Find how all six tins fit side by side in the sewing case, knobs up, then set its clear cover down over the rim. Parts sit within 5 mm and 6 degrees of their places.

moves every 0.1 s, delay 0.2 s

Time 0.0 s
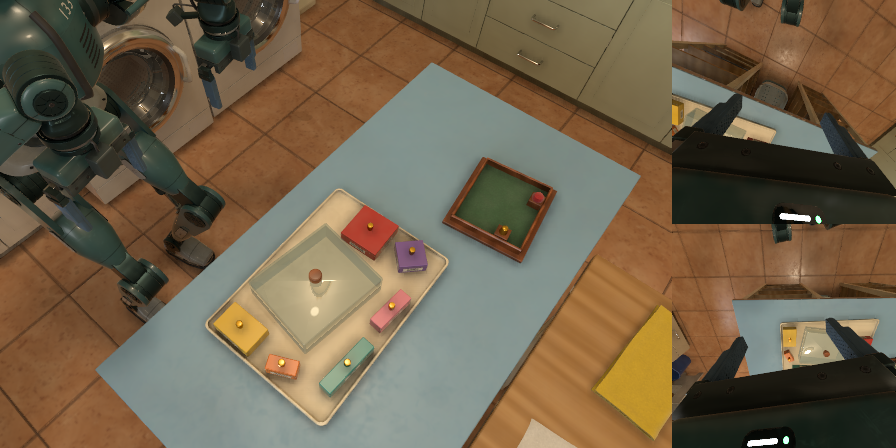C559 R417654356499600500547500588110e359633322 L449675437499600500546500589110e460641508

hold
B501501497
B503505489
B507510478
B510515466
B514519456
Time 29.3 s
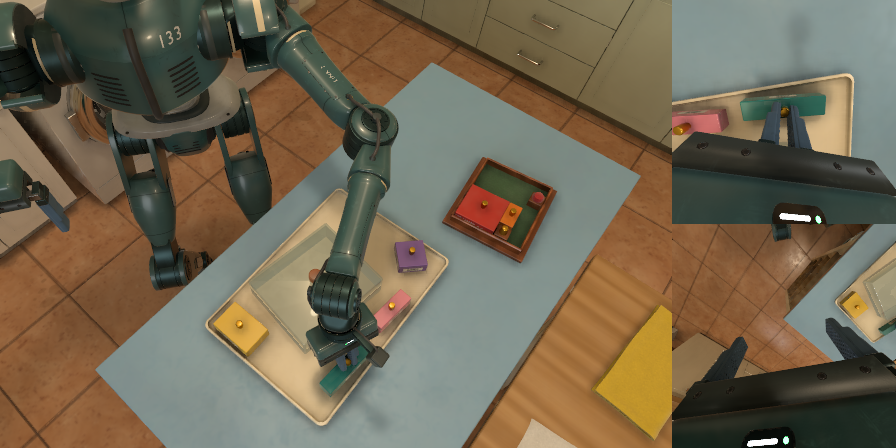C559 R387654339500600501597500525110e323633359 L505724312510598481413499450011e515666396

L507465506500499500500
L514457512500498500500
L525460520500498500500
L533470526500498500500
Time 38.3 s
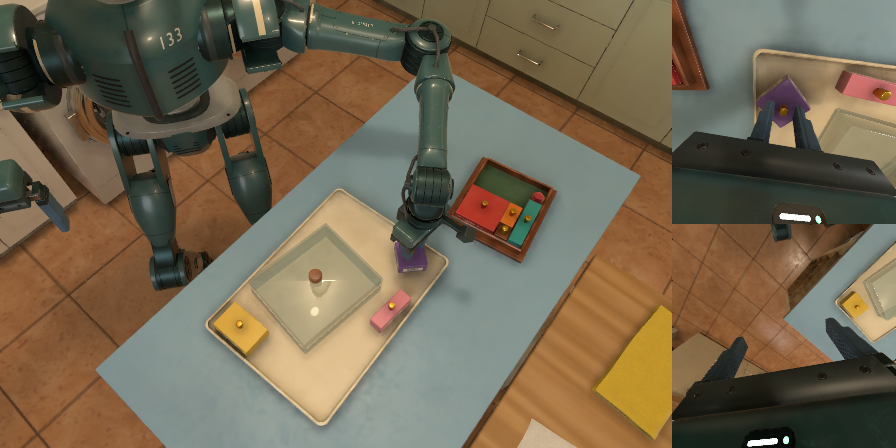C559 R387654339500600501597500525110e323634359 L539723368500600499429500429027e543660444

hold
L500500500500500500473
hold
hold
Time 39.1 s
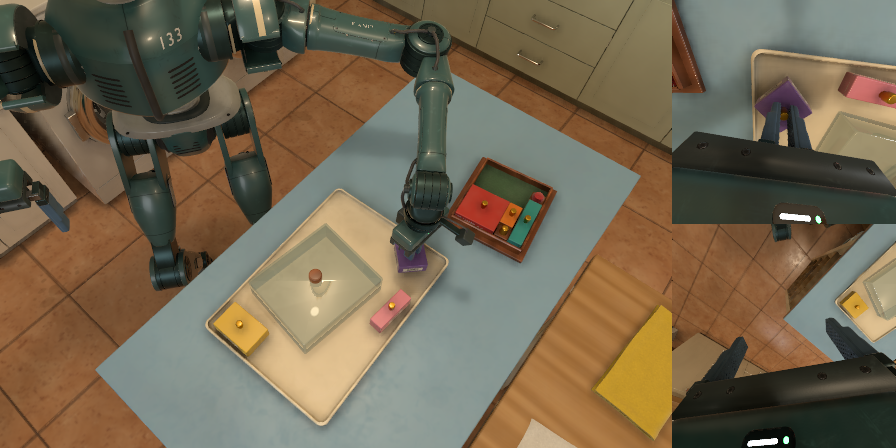C559 R387654339500600501597500525110e323634359 L539725368501600499429500429011e542660444

L501480501500498500500
L508467505500495500500
L516460509500492500500
L527461516500487500500
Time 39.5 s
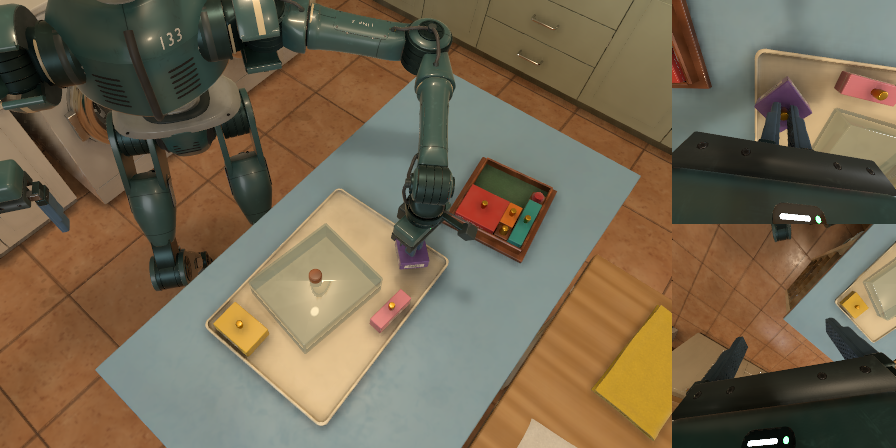C559 R387654339500600501597500525110e323634359 L539719368501600499431500428011e543659445

L535469522501484500500
L541479526501482500500
L544487527500481500500
L545494529500481500500
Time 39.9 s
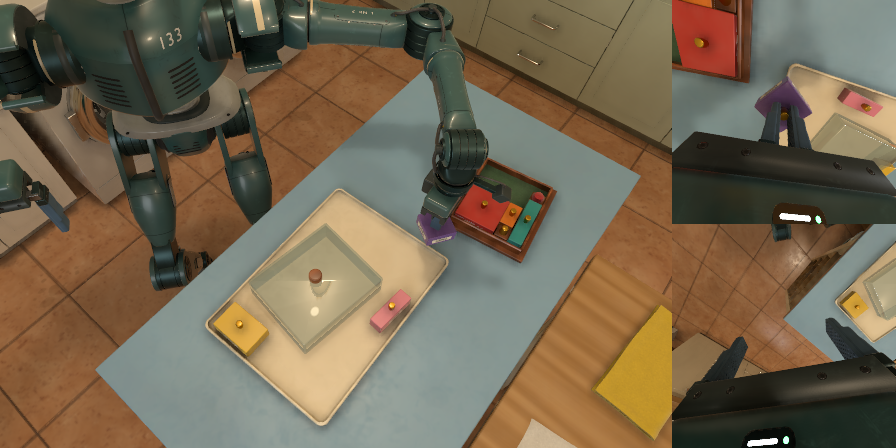C559 R387654339500600501597500525110e323634359 L552704376501600499446500416011e543655451

L545497529500481500500
L545499529500481500500
L546501529500481499500
L546503529500481499500
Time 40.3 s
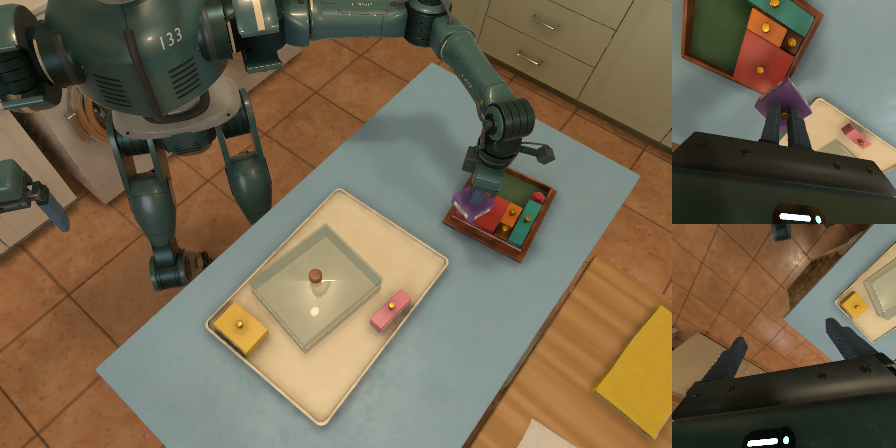C559 R388654339500600501597500525110e323634359 L572702388500600499472499404011e544654458

L545505529500481499500
L541509526500484500500
L536513522501487500500
L524515514501491499500
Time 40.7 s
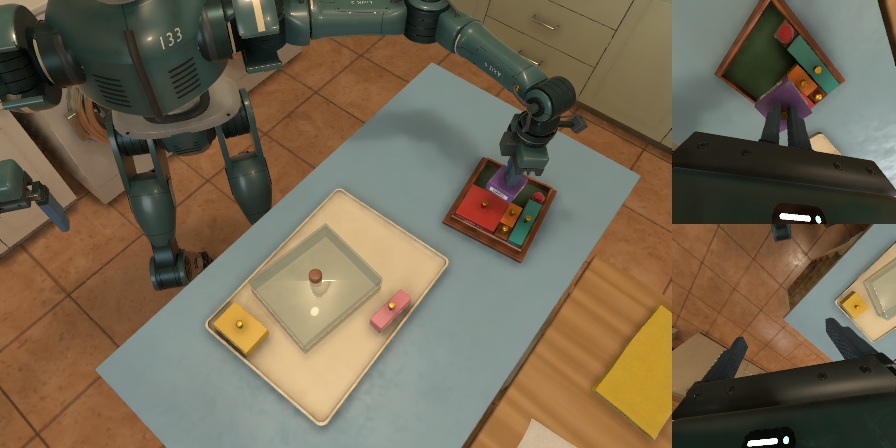C559 R387654339500600501597500525110e323634359 L591703401501600499500499400011e543654461

L512514507500495499500
L504511502500498499500
L501507500
L500503499500500500500
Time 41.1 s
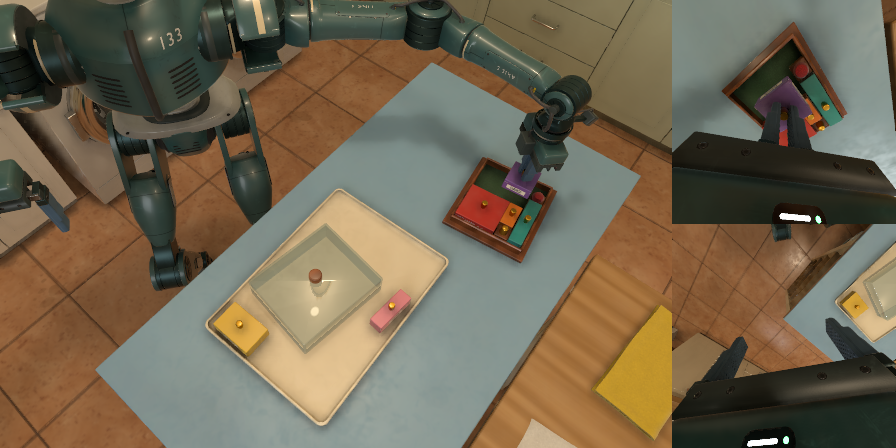C559 R387654339500600501597500525110e323634359 L600709406501600500512500401011e544655458

L500501500
hold
hold
L500502500
L500504499
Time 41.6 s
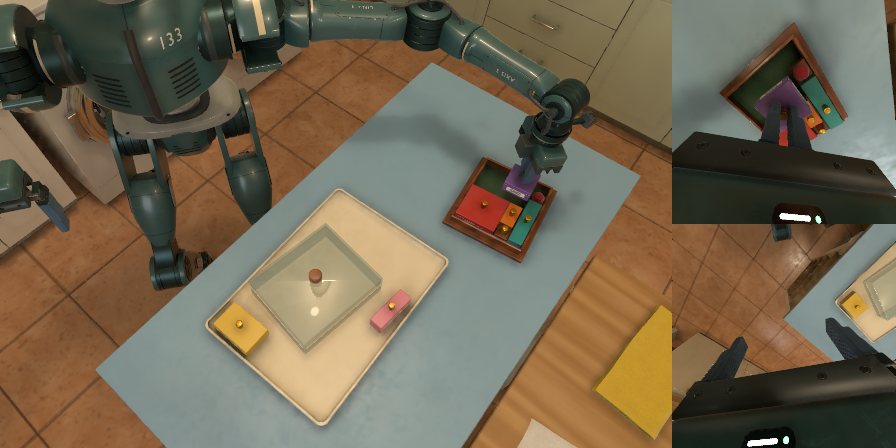C559 R387654339500600501597500525110e323634359 L600711406501600500512500401011e544655458

L500505499
L499505500e501497500
L499505500
L500505500
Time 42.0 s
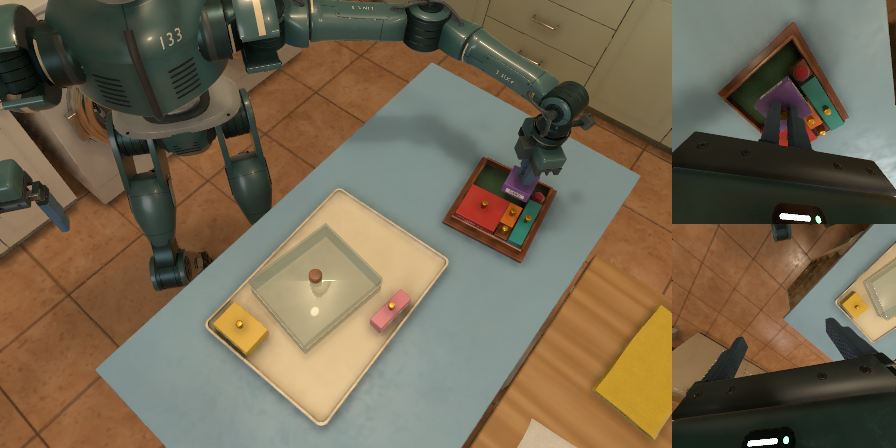C559 R388654339500600501597500525110e323634359 L600712406501600500512500401011e544656457

L500506500
L500506500
L500506500
L500505500
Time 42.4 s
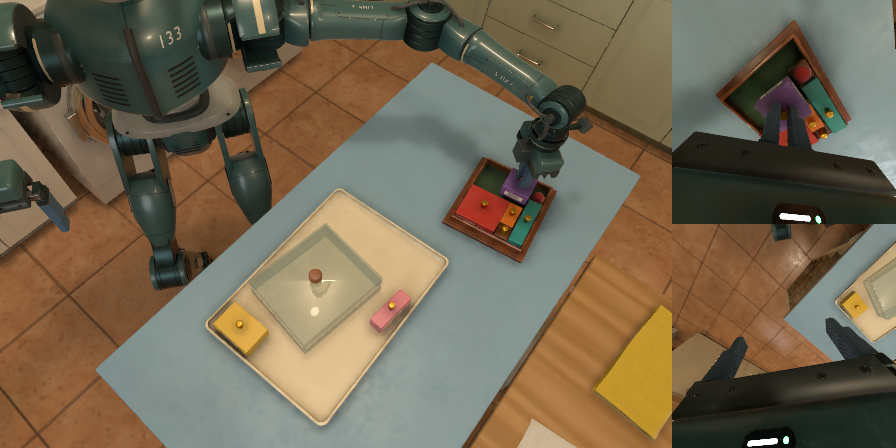C559 R388654339500600501597500525110e323633359 L600714406501600500512500401011e544655457

L500505500
L500505499
L500505498
L500505498
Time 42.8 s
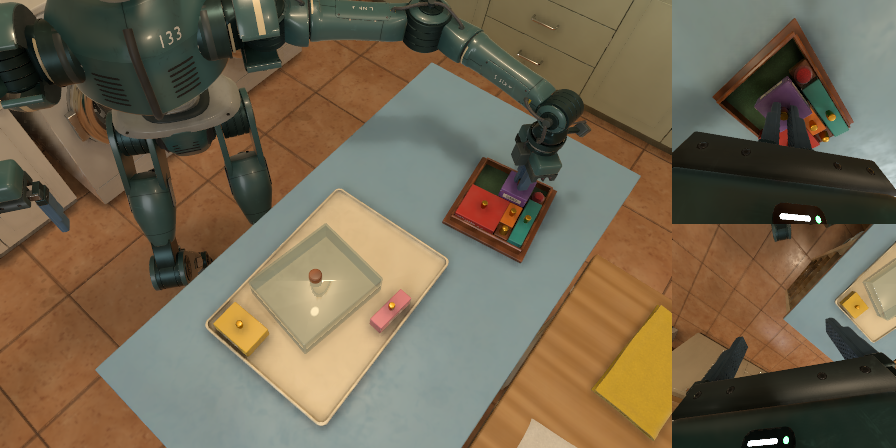C559 R387654339500600501597500525110e323633359 L600717406501600500512500401011e544656457

L500506499
L500506500
L500506499
L501505499
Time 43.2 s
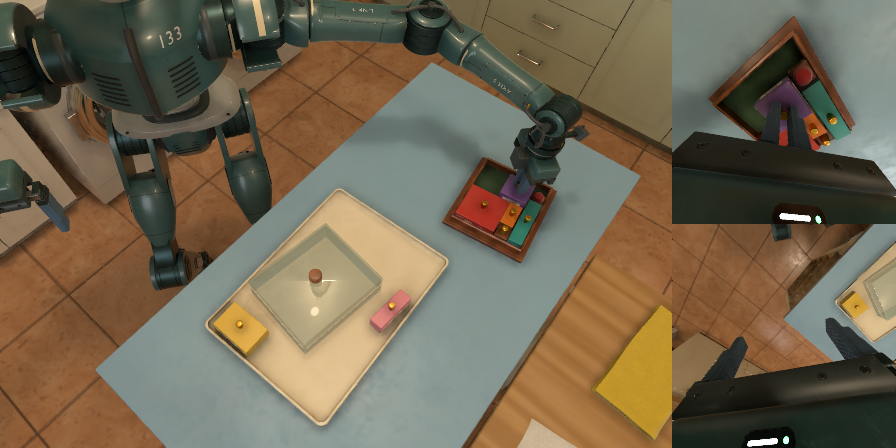C559 R387654339500600501597500525110e323633359 L600719405501600500512500401011e544656456

L501505499
L500505499
L500505500
L500504500
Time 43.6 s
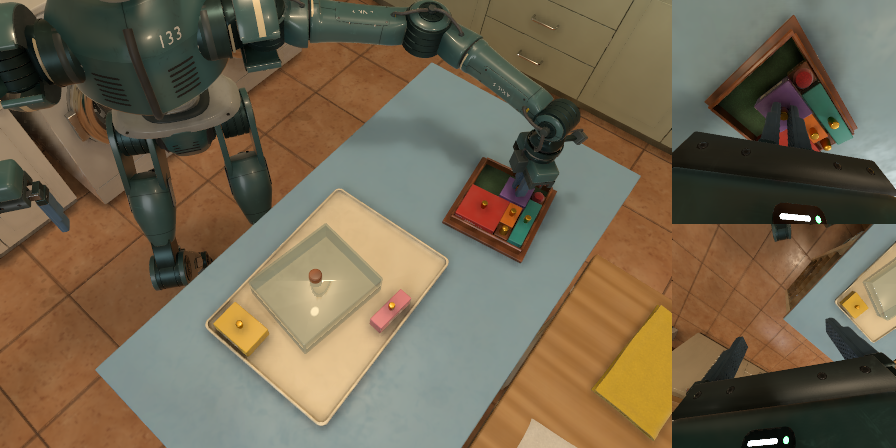C559 R388654339500600501597500525110e323633359 L601722405501600500512500401011e543657455

hold
L500502500
hold
hold
L500500500
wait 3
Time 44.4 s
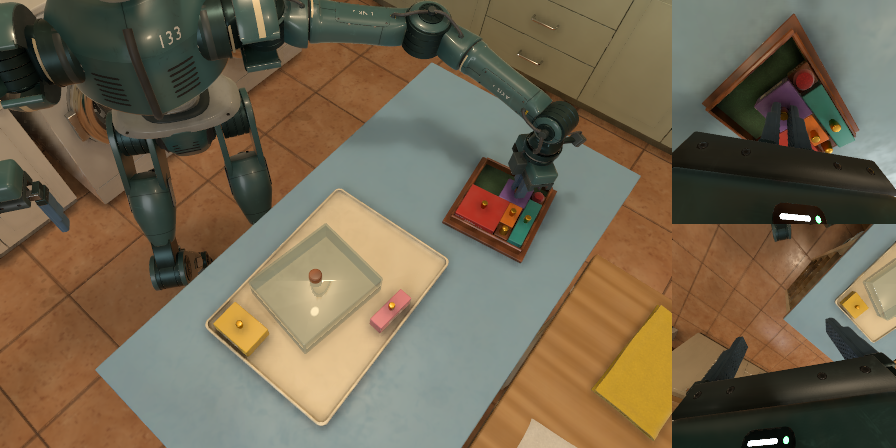C559 R387654339500600501597500525110e323633359 L601723405501600500512500401011e543657455

L500500500500500500514
L500500500500500500511
hold
hold
L500497500
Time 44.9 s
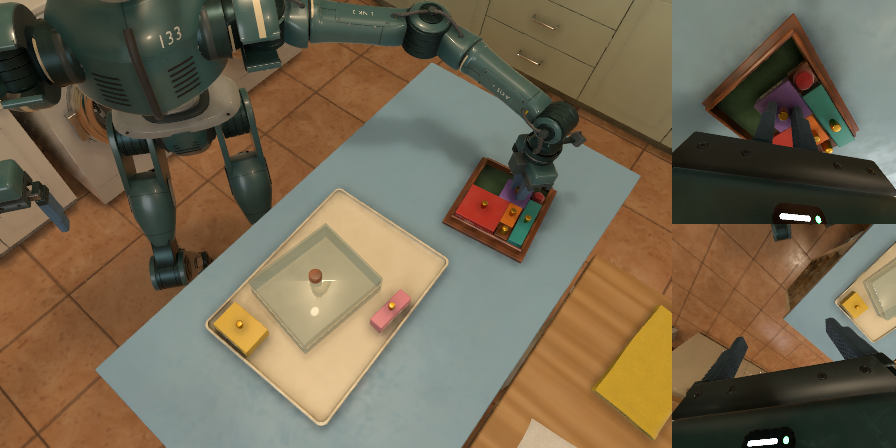C559 R387654339500600501597500525110e323633359 L601723405501600500512500401022e543657455

L500489500
L499479500
L498470499
L493469493500499500505
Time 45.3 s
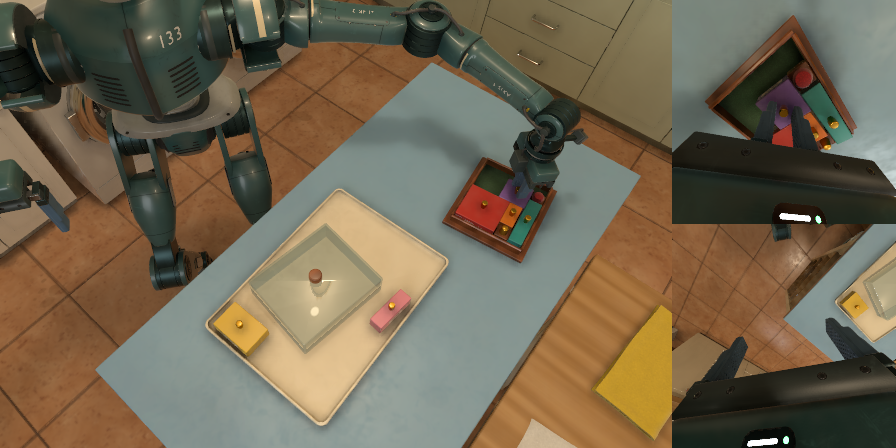C559 R388654339500600501597500525110e323633359 L601720405501600500512500401022e544657455

L481478482500499499500
L470488472501499498500
L462493466501498498500
L458496462500498498500
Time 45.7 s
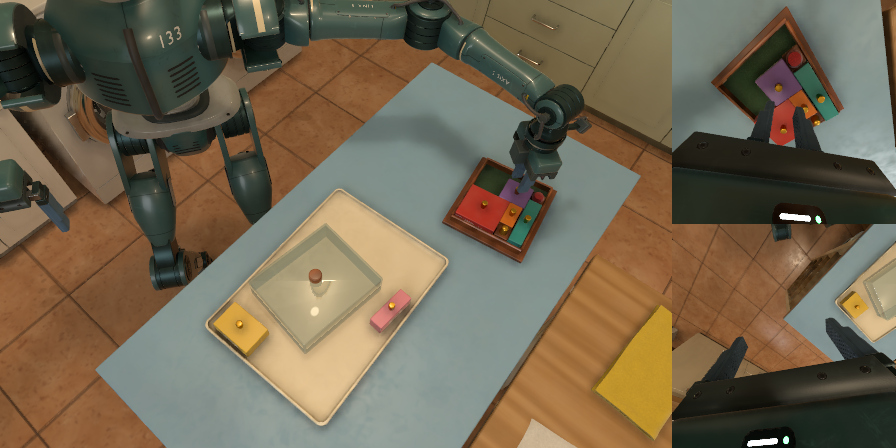C559 R387654339500600501597500525110e323633359 L595709400502600500513500401027e544654457

L457498461500498497500
L457500461501497497500
L457500461501497497500
L458500461500498497500
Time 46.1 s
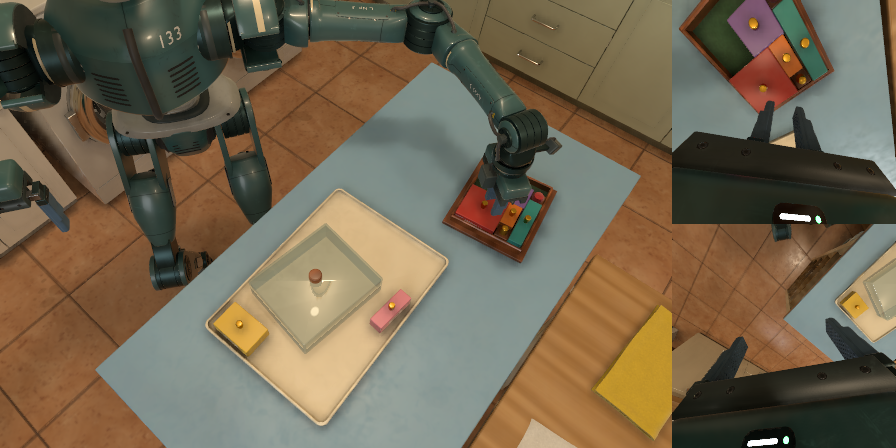C559 R387654339500600501597500525110e323633359 L577707384507600501516500401027e544655455

L458501462500498496500e497501471
L458501462501497496500
L458500462501497497500
L458501462501498497500
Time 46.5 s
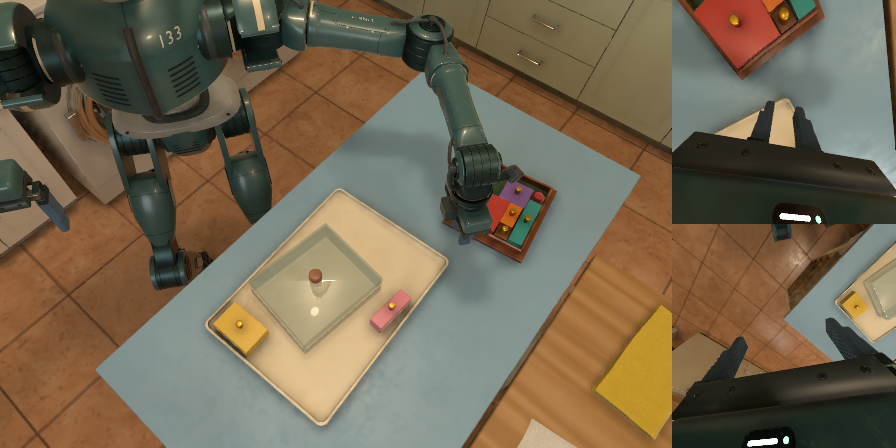C559 R388654339500600501597500525110e323633359 L559707368512599502520499402027e543656444

L459502462501498497500
L460505463501497496500
L461509464500498497500
L465514468500498497500
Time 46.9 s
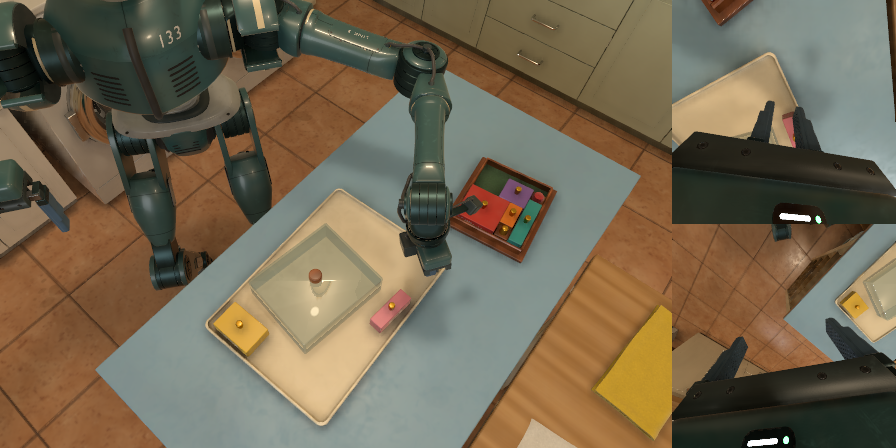C559 R387654339500600501597500525110e323633359 L541708352517598504523500403027e538658428

L475519477
L485519486500499499500
L494514494
L498509498
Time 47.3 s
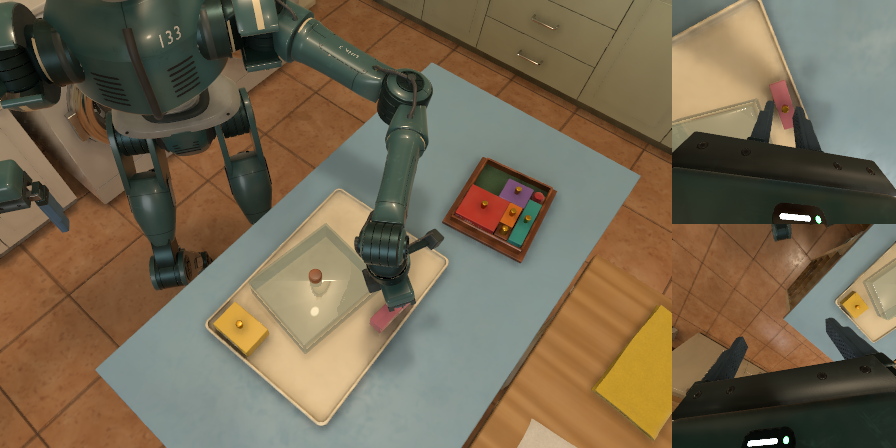C559 R387654339500600501597500525110e323633359 L528714341521598505526500403027e530661413

hold
L500502500
hold
hold
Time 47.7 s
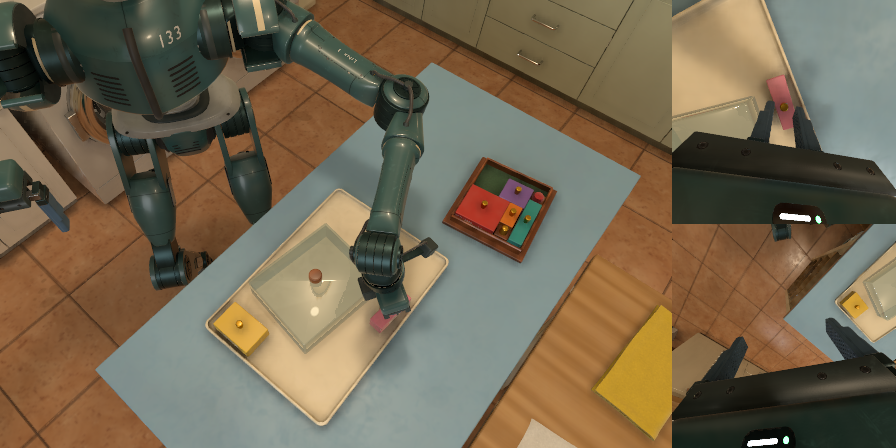C559 R387654339500600501597500525110e323633359 L527718340521598505526500404027e529663411

hold
L500504500
L501508499
L501512499
L500513500
L500511500
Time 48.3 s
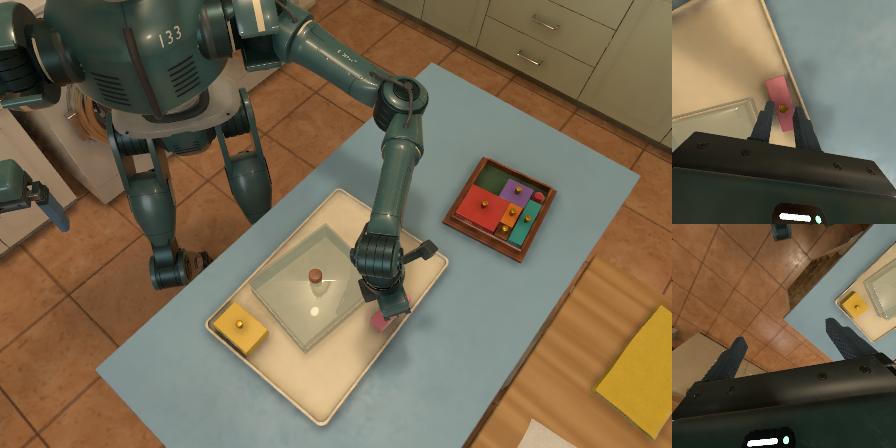C559 R387654339500600501597500525110e323633359 L528720339521598505526499404027e529663411

L500507500
L500504500
hold
hold
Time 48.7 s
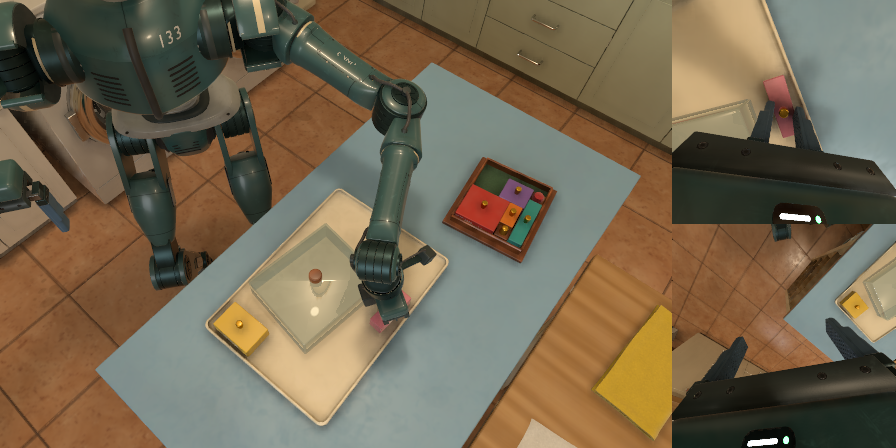C559 R387654339500600501597500525110e323633359 L528724339521598505526499404027e528665411

L500500500500500500473
hold
hold
hold
hold
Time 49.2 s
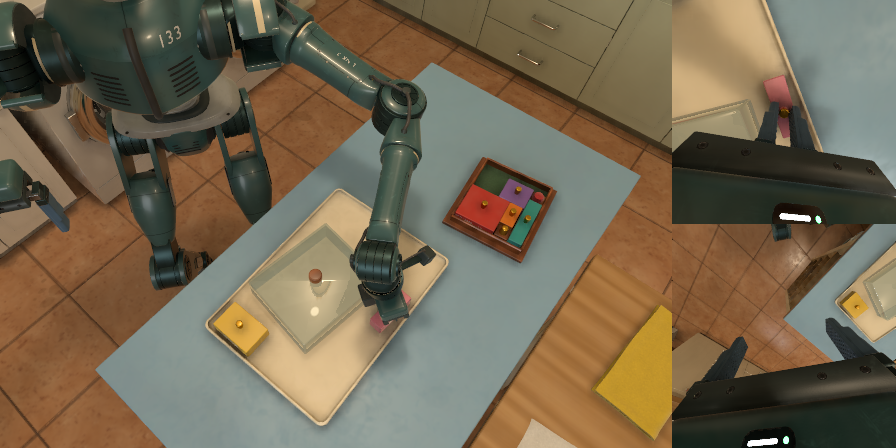C559 R387654339500600501597500525110e323633359 L527724339521598505526499404013e528665411

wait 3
L500491500500501500500
L502480501500502500500
L507466507500505500500
L514459514500509500500
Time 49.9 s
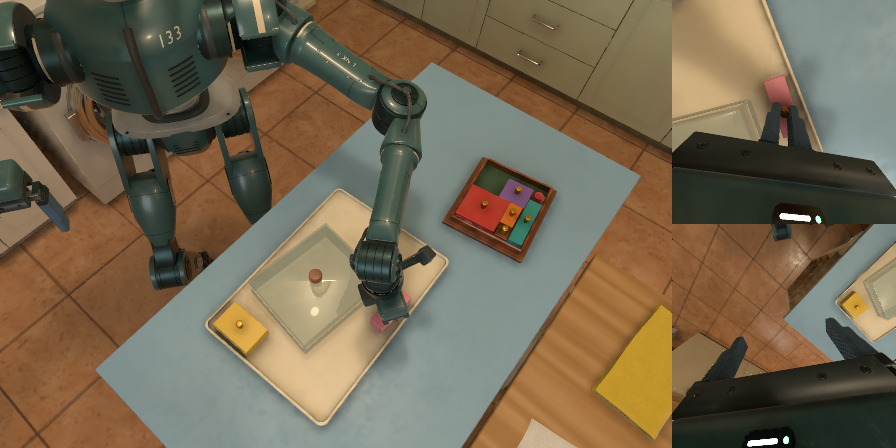C559 R388654339500600501597500525110e323633359 L527723339521598505526500403011e528665411

L525461523500513500500
L533470529501516500500e520483536
L538480534501518500500
L540487536500519500500
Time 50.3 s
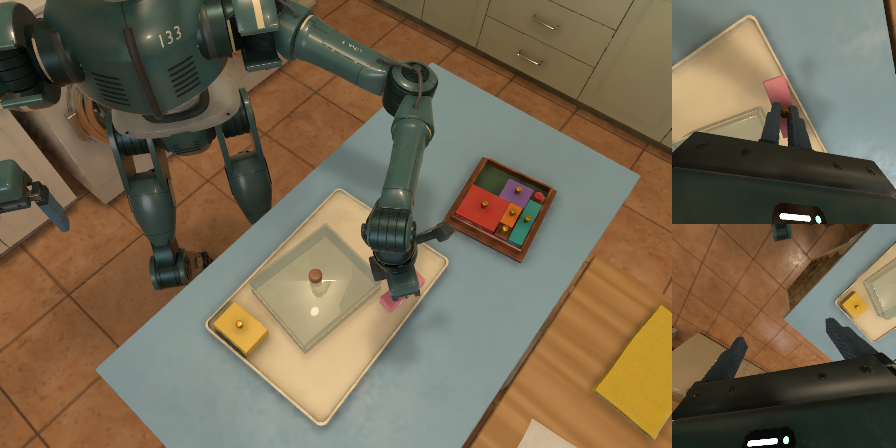C559 R387654339500600501597500525110e323633359 L533708345521598502513499401011e534659418

L540493537500519500500
L541497538501519500500
L541499537501519500500
L540499537500519500500
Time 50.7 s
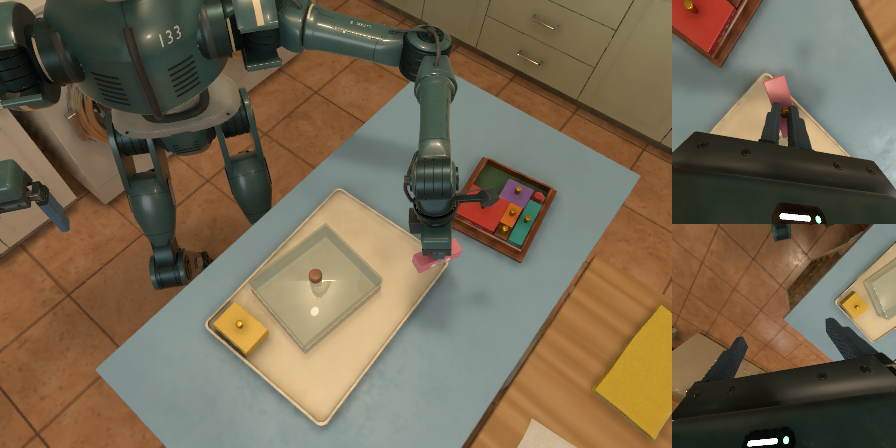C559 R388654339500600501597500525110e323633359 L550701359521598496486499401011e541655437

L540500537500520500500
L541501538500520500500
L541501538500519500500
L541500538500519499500
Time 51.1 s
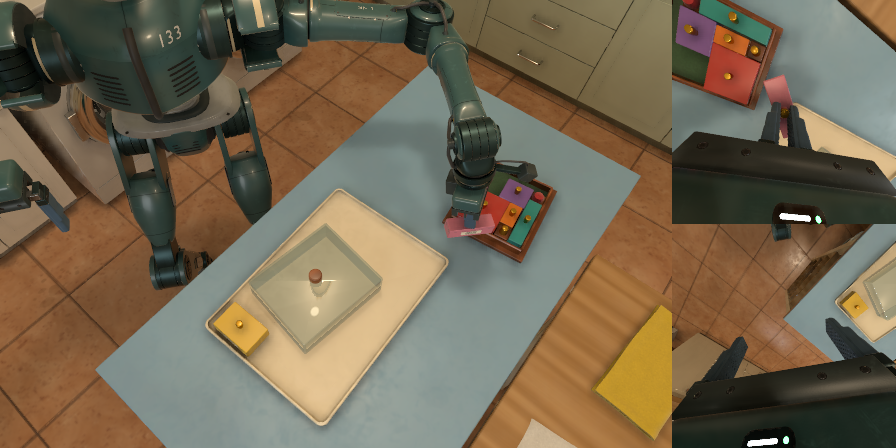C559 R387654339500600501597500525110e323633359 L567701375519598491459500409011e544653455

L541500538500520499500
L542500538500520500500
L542501538500519500500
L541504537500519500500
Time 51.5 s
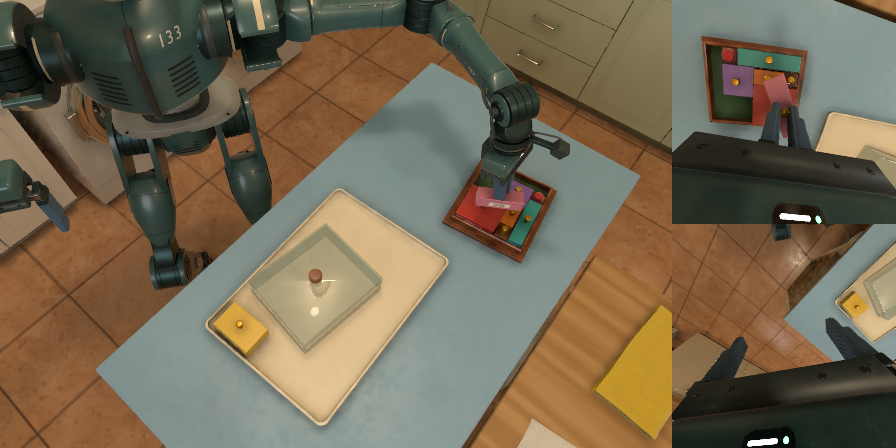C559 R387654339500600501597500525110e323633359 L584702391516598486435500424011e543652467

L538509534500518499500
L533512530500515499500
L522515521501510499500
L512515511501506500500
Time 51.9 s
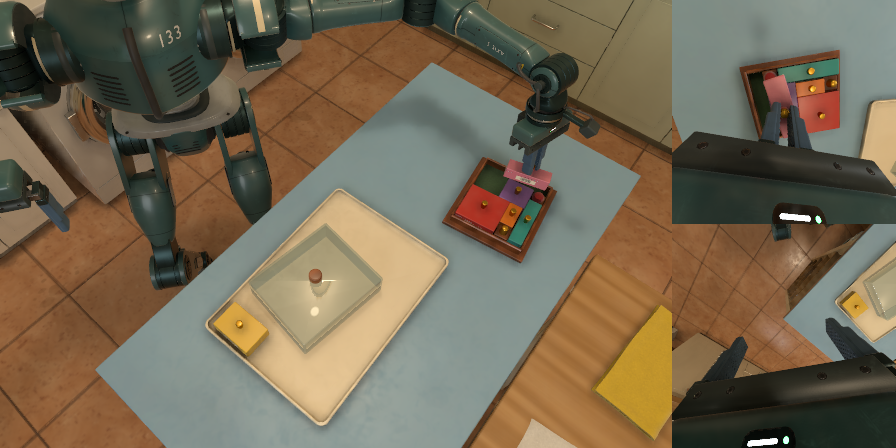C559 R387654339500600501597500525110e323633359 L601703406511598481417499445011e542651470

L505511505
L502507502500501500500
L500504500
hold
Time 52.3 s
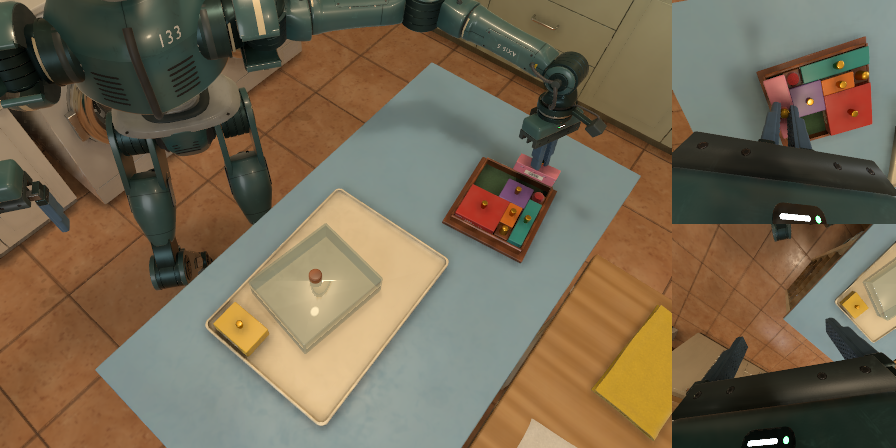C559 R388654339500600501597500525110e323633359 L608709412509598481411500454011e543652468

hold
hold
L500500500
L500502500
L500505500
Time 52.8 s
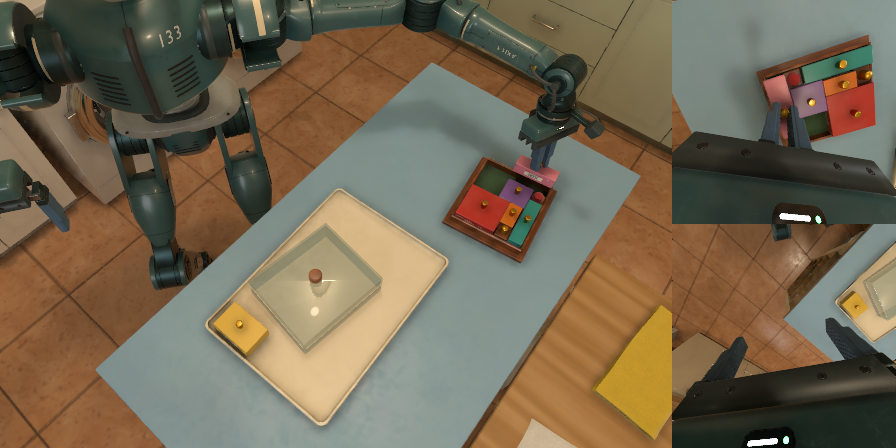C559 R387654339500600501597500525110e323633359 L608710412509598481411500454011e543652468

L500506500
L500506500
L500505500
L500505500
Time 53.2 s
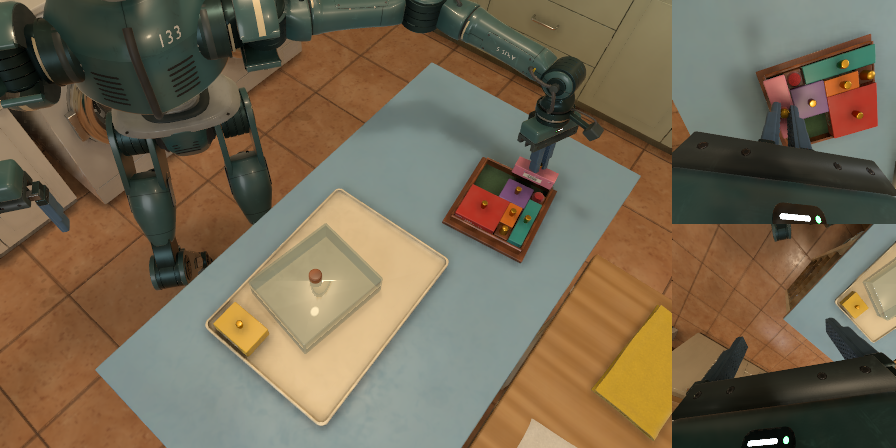C559 R388654339500600501597500525110e323633359 L608712412509598481411500454011e543652468

L500505500
L500506500
L500506500500501500500
L500505500
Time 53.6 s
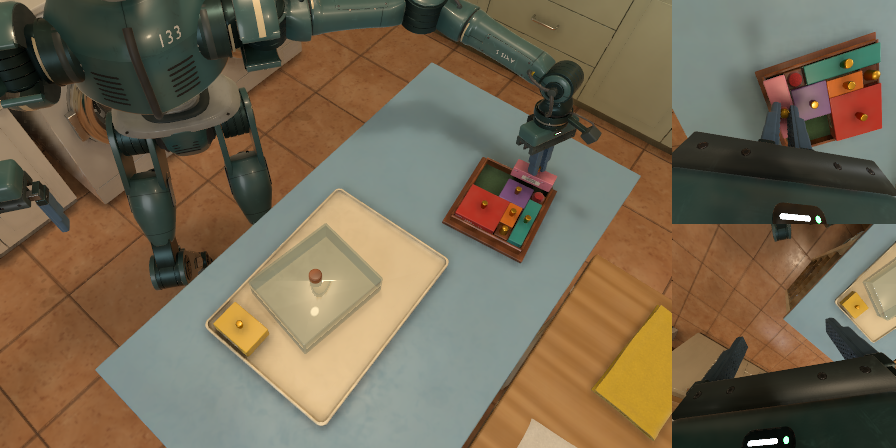C559 R388654339500600501597500525110e323633359 L608714412509598481411500454011e543653467

L500505500
L500505500
L500505500
L500505500
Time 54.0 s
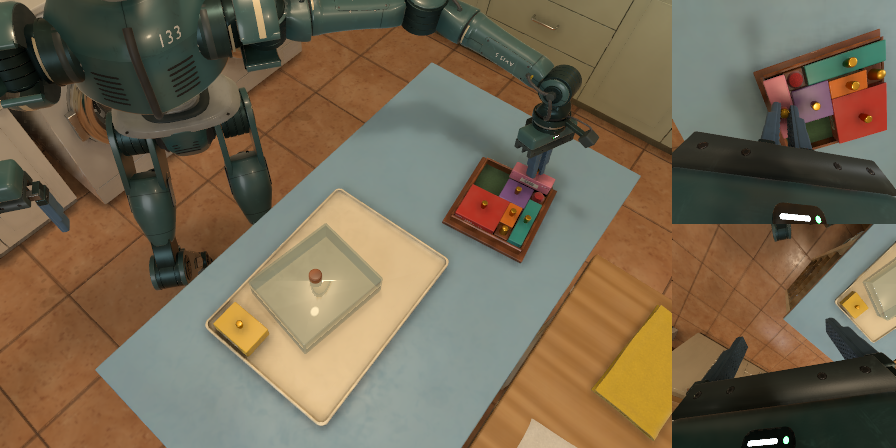C559 R387654339500600501597500525110e323633359 L608717412509598481411500455011e543653467

L500505500
L500505500
L500506500
L500506500
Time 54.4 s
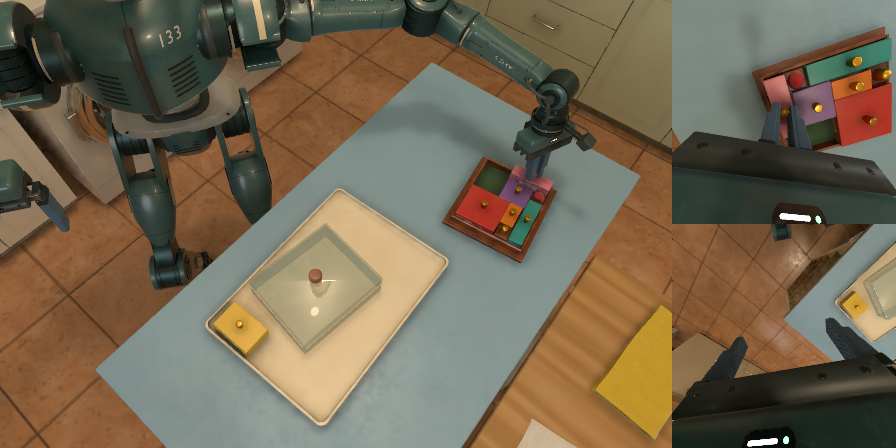C559 R387654339500600501597500525110e323633359 L608719412509598481411500455011e543654466

L500506499
L500505499
L500504500
L500503500
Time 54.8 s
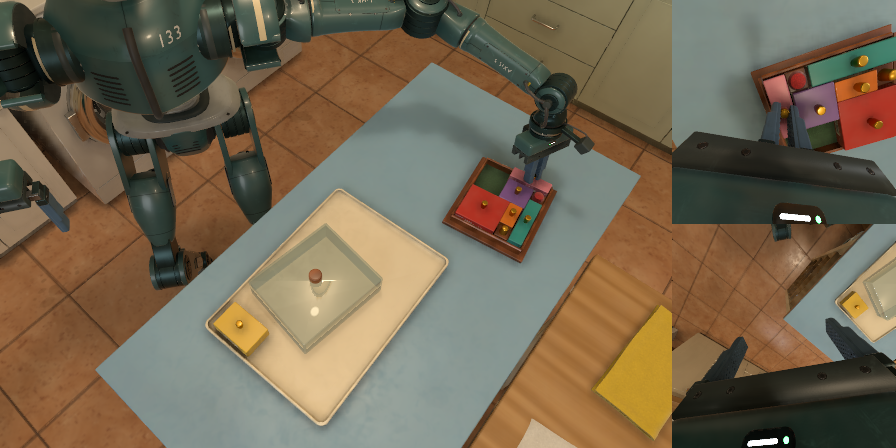C559 R387654339500600501597500525110e323633359 L608721412509598481411500454011e543654466

hold
hold
L500501500500500500514
L500501500500500500511
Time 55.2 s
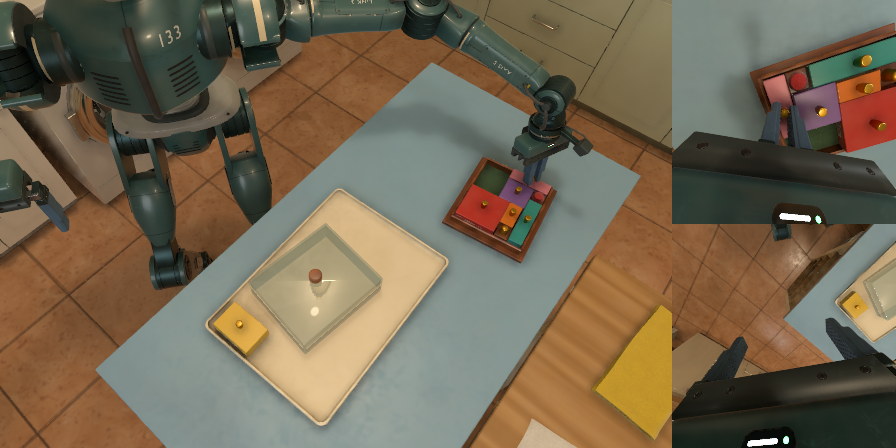C559 R387654339500600501597500525110e323633359 L608722412509598481411500454011e543654465

hold
hold
L500500500
L500494500
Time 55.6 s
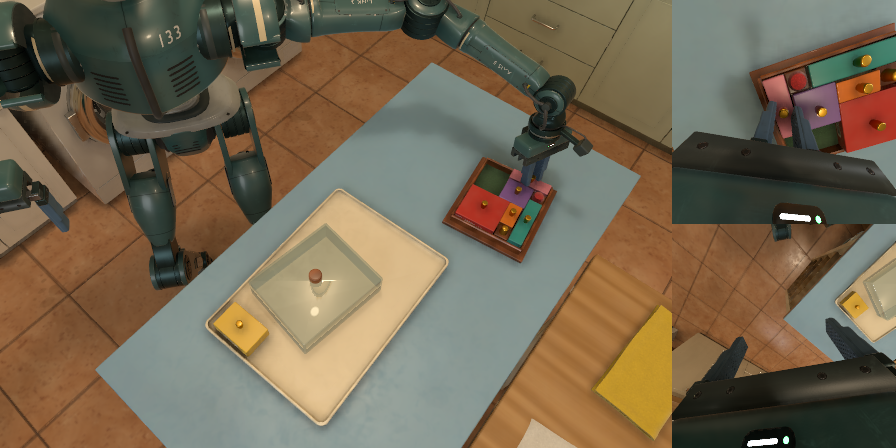C559 R387654339500600501597500525110e323633359 L608722412509598481411500454022e543654466

L500484499
L499473499
L497467498500500500505
L486472493500501500500
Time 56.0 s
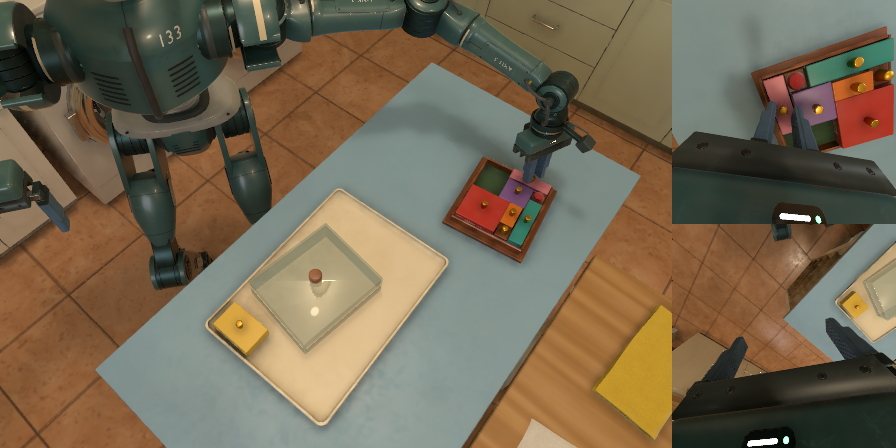C559 R388654339500600501597500525110e323633359 L608718412509598481411500455022e543654466

L473481485500502500500
L462489479501503500500
L455493475502505501500
L452497474502507502500e499502505
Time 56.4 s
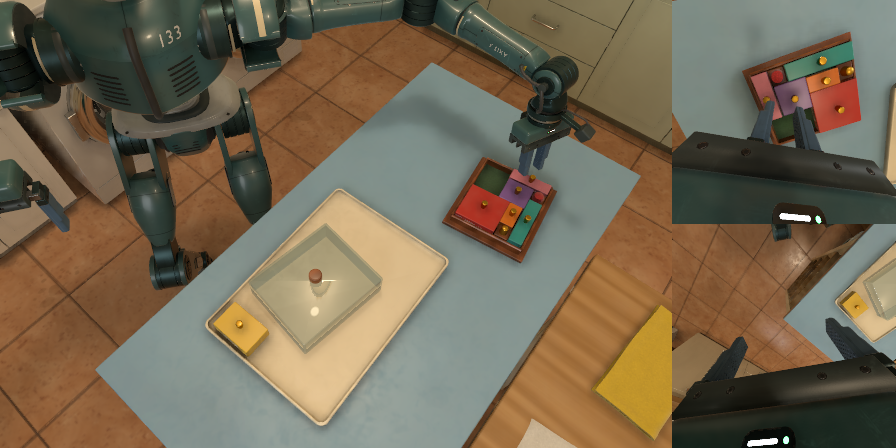C559 R387654339500600501597500525110e323633359 L600708408509598481410500456027e542651471

L452499475502507501500
L452500475502507501500
L452500473501507502500
L452501473501507501500
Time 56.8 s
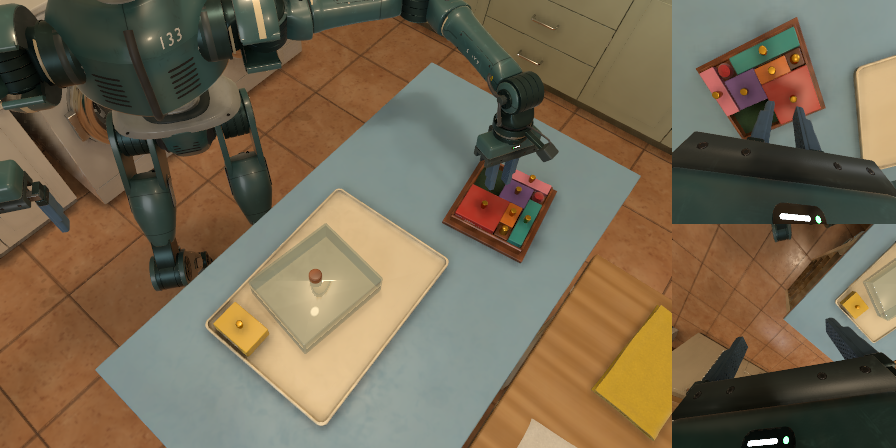C559 R387654339500600501597500525110e323634359 L580706397507598483406501465027e541651474

L452501474502507501500
L451501474502507501500e504502481
L452500473502507501500e504502478
Re499498501 L451500474502507501500e503502474
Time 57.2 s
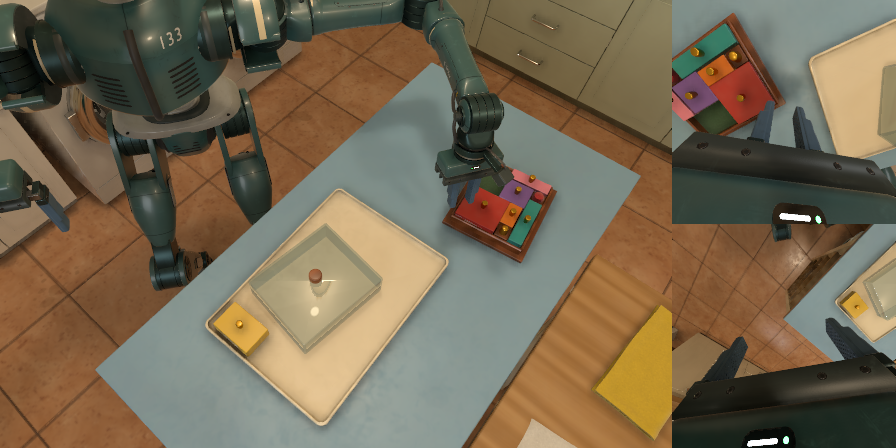C559 R387654339500600501597500525110e323633359 L559707386504599485403500475027e542652470

L452500474502507501500
L452499473502507501500
L452500473502507501500
L452501473502507500500
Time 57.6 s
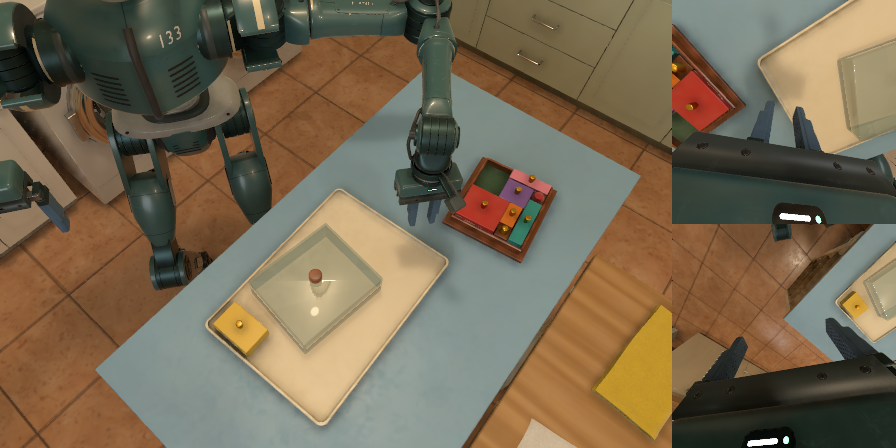C559 R387654339500600501597500525110e323633359 L538706375502599488401500485027e544653459

L452501473502507500500
L451501474502507501500e493502458
L452500474502507501500
L452500474501507500500
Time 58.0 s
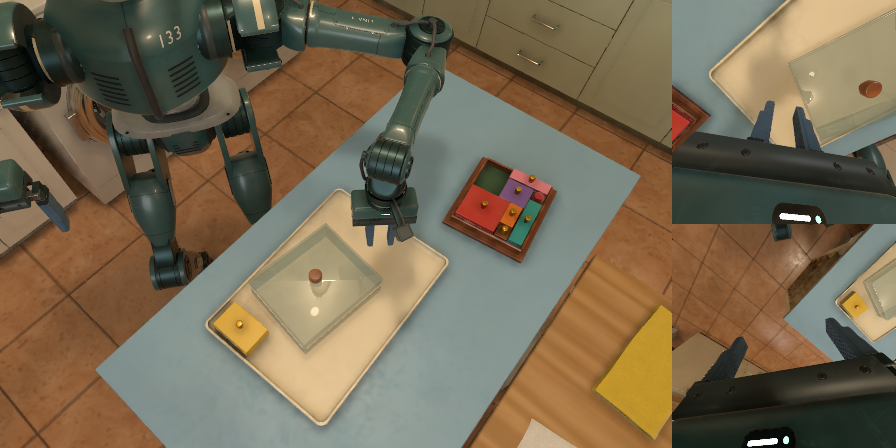C559 R387654339500600501597500525110e323633359 L517707364501600491400500495027e543656443

L452500474501507500500
L452499473502506500500
L452499473502506500500
L451500474502507500500
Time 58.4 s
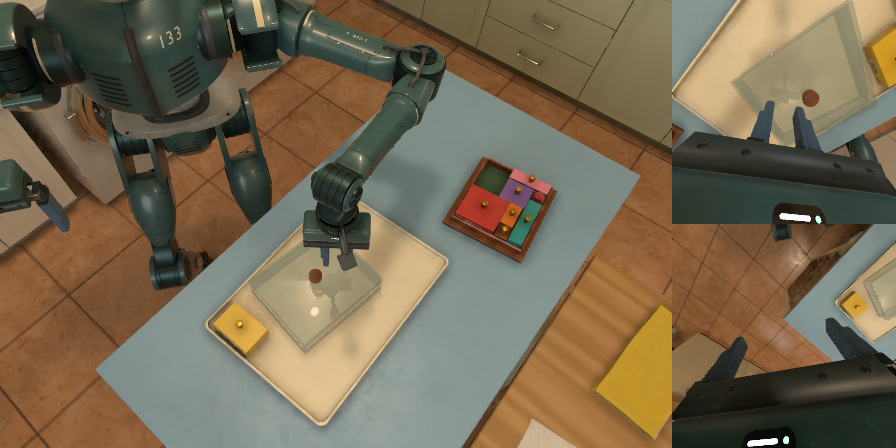C559 R388654339500600501597500525110e323633359 L497707353500600493400500505027e537657424

L451501475502507500500
L451503474501507500500
L453505474501507500500
L455509476501507500500
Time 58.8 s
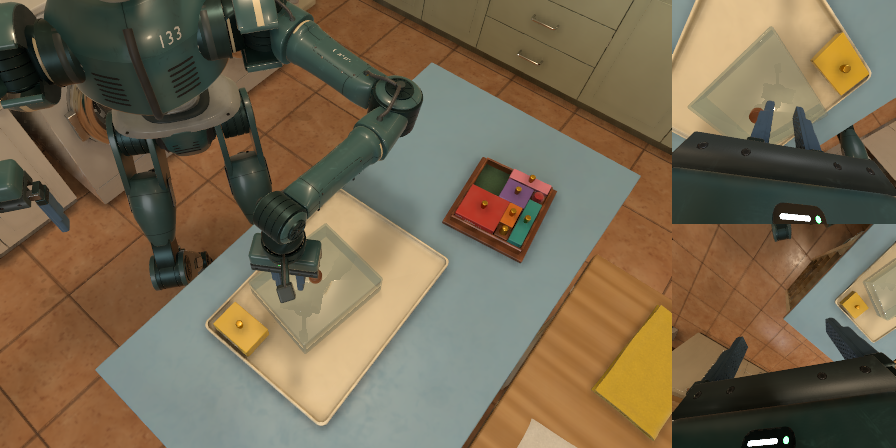C559 R388654339500600501597500525110e323633359 L476707342500600497401500515027e525658405

L458513478501506500500
L468518483501504500500
L480521489500503500500
L492518495
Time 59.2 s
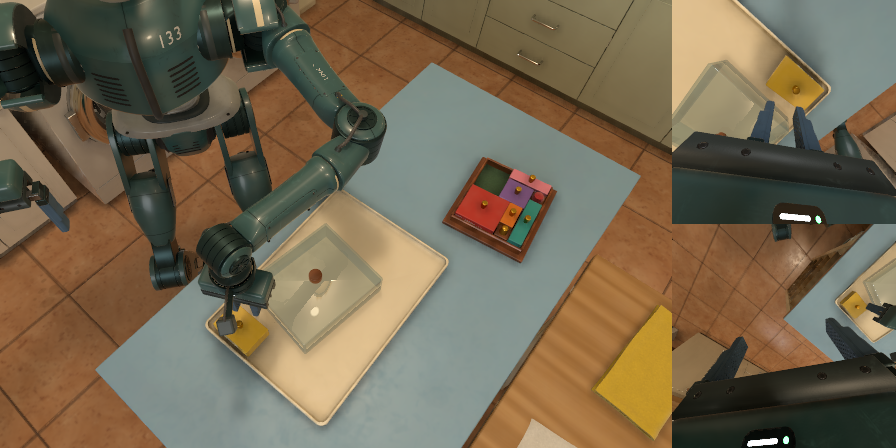C559 R387654339500600501597500525110e323633359 L457711332500600499403500524027e509660391

L498511498
L500506499
hold
L500501500
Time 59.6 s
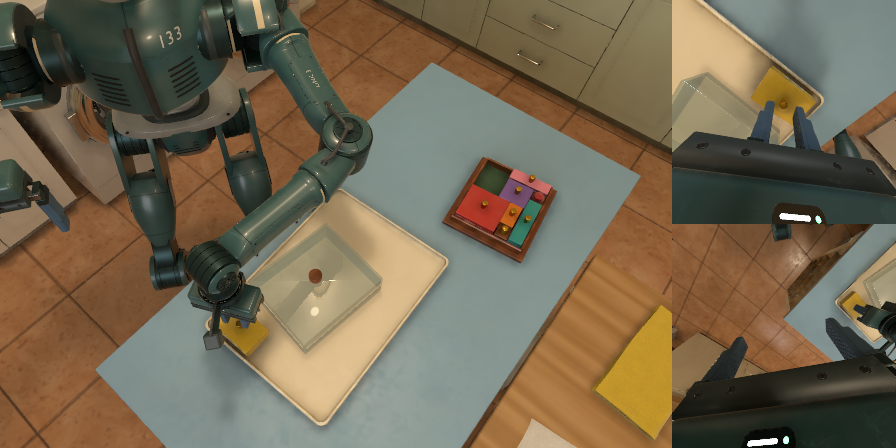C559 R388654339500600501597500525110e323633359 L453718330500600499403500526027e503663388

hold
hold
L500504500
L501508501
L501512501
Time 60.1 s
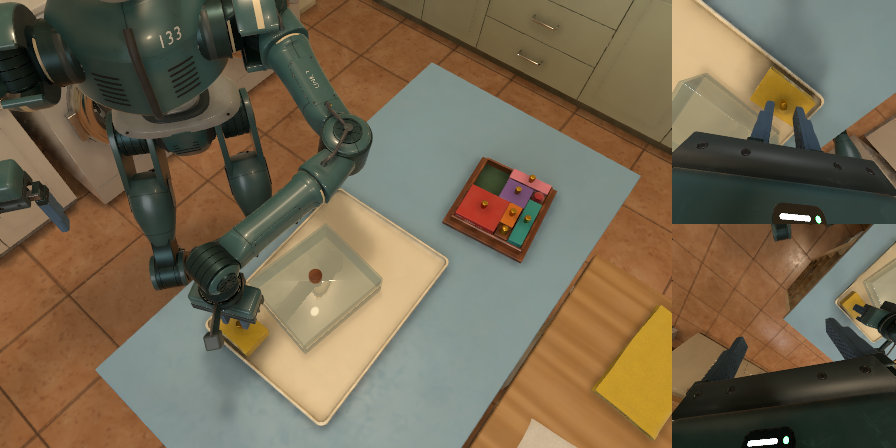C559 R387654339500600501597500525110e323633359 L453718330500600499403500526027e503663388

L500513500
L500511500
L500507500
L500503500
